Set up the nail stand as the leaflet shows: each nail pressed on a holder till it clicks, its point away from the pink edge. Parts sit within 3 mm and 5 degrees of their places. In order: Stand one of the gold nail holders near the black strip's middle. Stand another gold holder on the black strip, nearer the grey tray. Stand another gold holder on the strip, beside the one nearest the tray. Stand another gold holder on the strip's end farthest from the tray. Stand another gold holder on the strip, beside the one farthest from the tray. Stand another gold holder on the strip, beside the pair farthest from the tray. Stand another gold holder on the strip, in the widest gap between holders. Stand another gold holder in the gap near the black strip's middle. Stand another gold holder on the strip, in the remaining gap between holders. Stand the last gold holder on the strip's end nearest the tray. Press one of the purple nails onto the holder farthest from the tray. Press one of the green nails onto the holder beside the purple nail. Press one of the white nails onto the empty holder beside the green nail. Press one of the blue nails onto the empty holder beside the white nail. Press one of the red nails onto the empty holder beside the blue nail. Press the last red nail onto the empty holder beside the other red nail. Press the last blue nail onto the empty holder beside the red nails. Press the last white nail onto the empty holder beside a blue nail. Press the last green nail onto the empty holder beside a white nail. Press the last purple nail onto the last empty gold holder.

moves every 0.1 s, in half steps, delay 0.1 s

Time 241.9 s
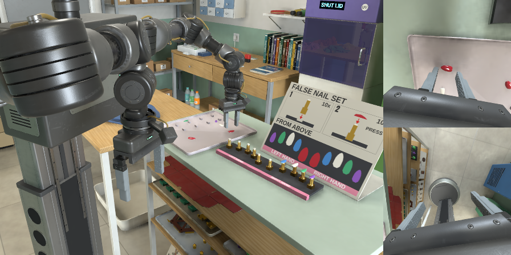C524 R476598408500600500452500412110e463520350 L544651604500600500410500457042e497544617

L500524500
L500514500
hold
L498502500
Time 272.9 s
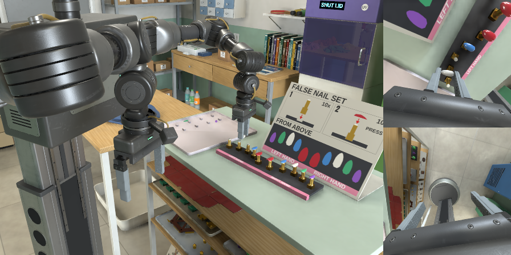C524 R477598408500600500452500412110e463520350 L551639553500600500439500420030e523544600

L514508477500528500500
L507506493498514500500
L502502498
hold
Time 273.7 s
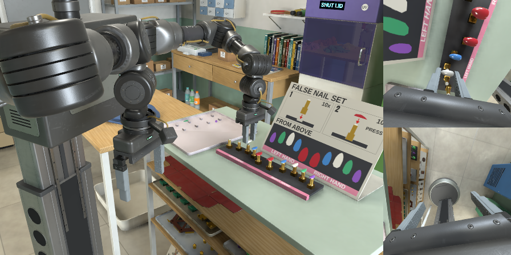C524 R476598408500600500452500412110e463520350 L555640547500600500423500436030e528545595

L498518500500498500500
L498516500
L498512500
hold
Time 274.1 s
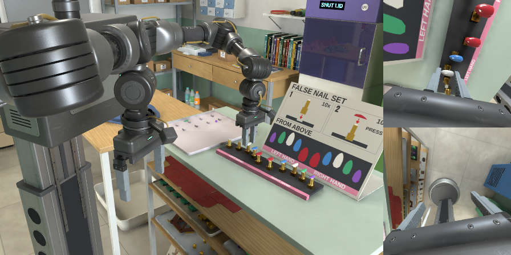C524 R476598408500600500452500412110e463520350 L555643547500600500424500435030e529546594

L500504500
L500500500
L500496500
L500490500
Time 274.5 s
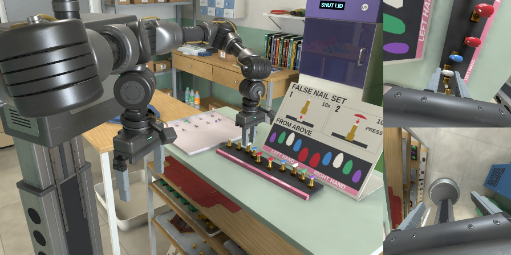C524 R476598408500600500452500412110e463520350 L555643547500600500424500435030e529546594

hold
hold
L500498498
hold
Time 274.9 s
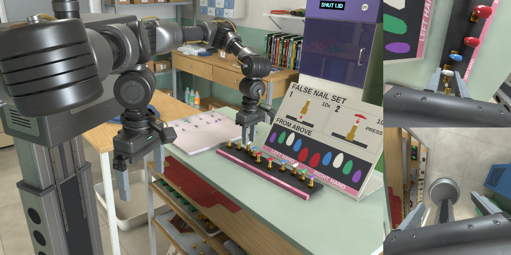C524 R476598408500600500452500412110e463520350 L555642547500600500424500435030e529546594

hold
hold
L500504500
L500510500500500500515
L500508500500500500509
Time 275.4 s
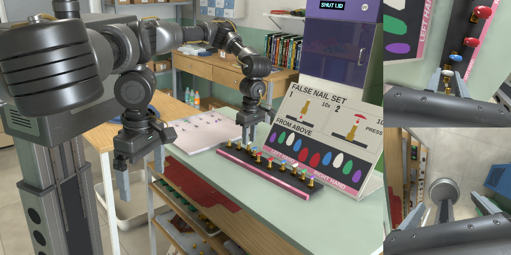C524 R476598408500600500452500412110e463520350 L555642547500600500424500435030e529546594

hold
hold
L498498502
L489490511
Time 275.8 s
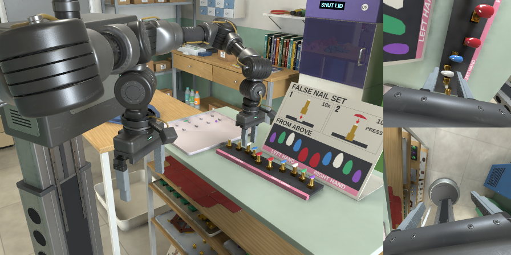C524 R477598408500600500452500412110e463520350 L555643547500600500424500435039e529546594

L480482526
L459480557500502500500
L438482587
L422488606500502500500
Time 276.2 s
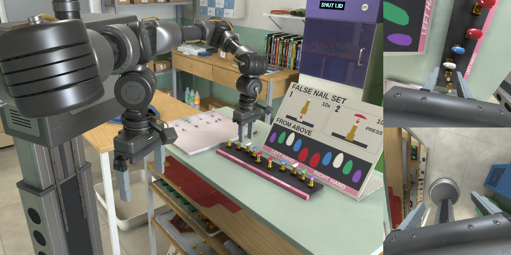C524 R477598408500600500452500412110e463520350 L551640552500600500424500435039e523545600

L418494613500502500500
L415498615500504500500e365494568
L418500613e364496556
L418500613e359494548
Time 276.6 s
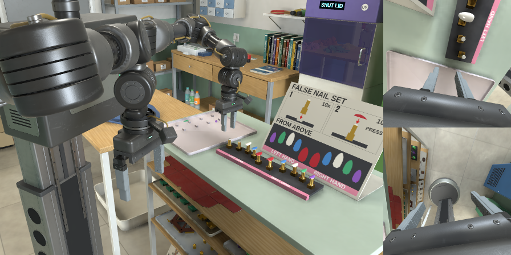C524 R476598408500600500452500412110e463520350 L535639575501600500423500437039e499543616

L418500611500502500500e369488532
L413500615e367486522
L413500615500502500500e372486513
L416500613500504500500e385484504
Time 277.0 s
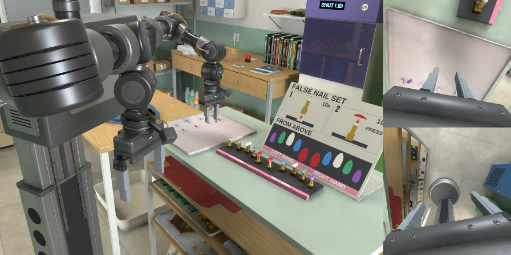C524 R476598408500600500452500412110e463520350 L519639598500600500422500438039e471541624

L416502611e398486497
L420510607502502500500e420488493
L427520600502502500500e438498493
L440530583
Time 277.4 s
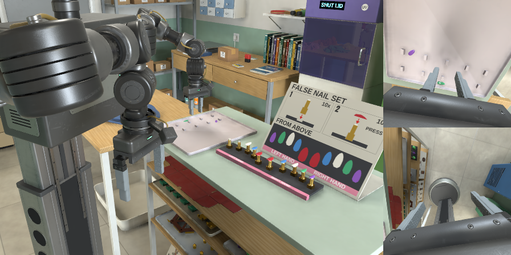C524 R476598408500600500452500412110e463520350 L502640621500600500420500439039e450538624

L454534562500502500500
L475536536
L489526515502502500500
L498514504
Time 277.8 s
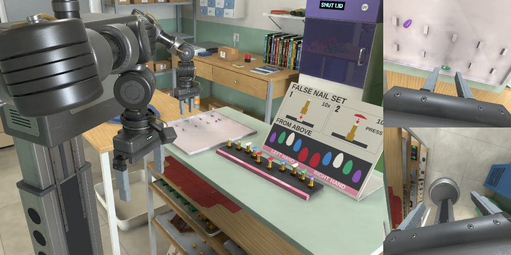C524 R476598408500600500452500412110e463520350 L492646635500600499420500441039e444540623

hold
L500500498
hold
hold
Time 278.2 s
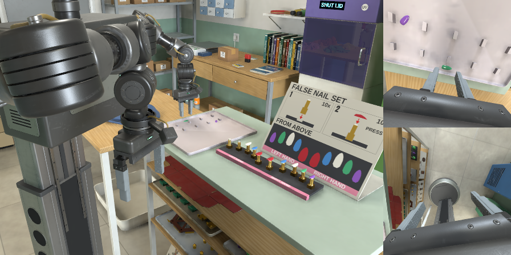C524 R476598408500600500452500412110e463520350 L492648635500600500419500441039e445541623

L502512500
L502524498
L502532498e506528501
L500532500
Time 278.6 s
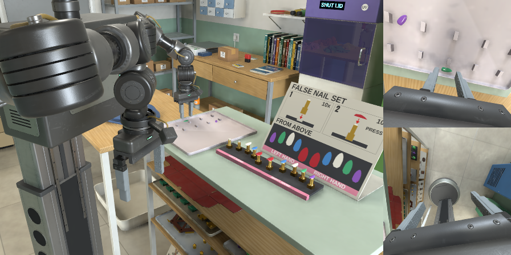C524 R476598408500600500452500412110e463520350 L492651635500600500419500441039e445543623

L498526502
L498516502
hold
hold
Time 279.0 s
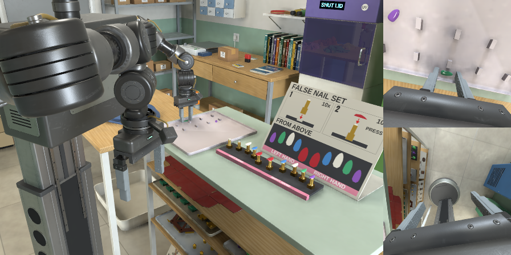C524 R476598408500600500452500412110e463520350 L492656635500600500419500441039e446547623

L500500498
hold
hold
L500500500500500500484
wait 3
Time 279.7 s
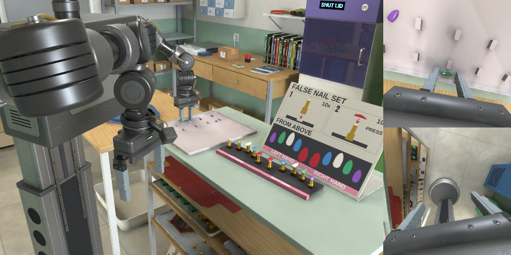C524 R476598408500600500452500412110e463520350 L492656635500600500419500441039e446547623

hold
hold
L500500500500500500494
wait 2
L500492500
L500484500500496500500
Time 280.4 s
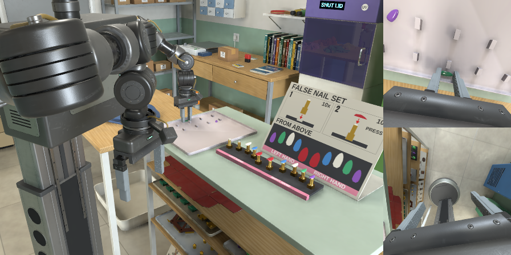C524 R476598408500600500452500412110e463520350 L492656635500600500419500441028e446547623

L502468498500484500500
L505454490500468500500
L516442473500450500500e488482499
L528442456500436500500e494490499
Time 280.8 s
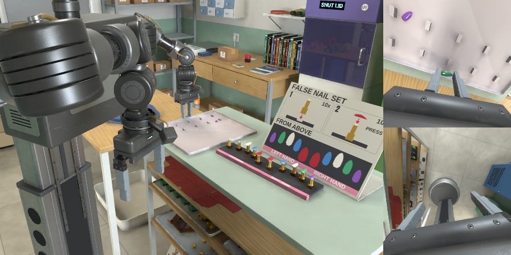C524 R476598408500600500452500412110e463520350 L493649634500600501429501429028e445543623

L541454441498430500500e512504503
L548468432498428500500e526510504
L553480428500430500500e542512506
L553486426500428500500e560494507
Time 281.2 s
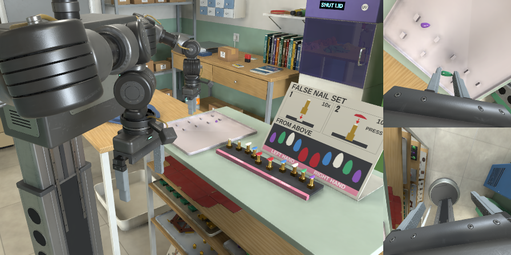C524 R476598408500600500452500412110e463520350 L501640622500600500470500404028e446543623

L551494424500428500500e568494506
L551496424498428500500e570498504
L553498424498428500500e580494501
L551498424498428500500
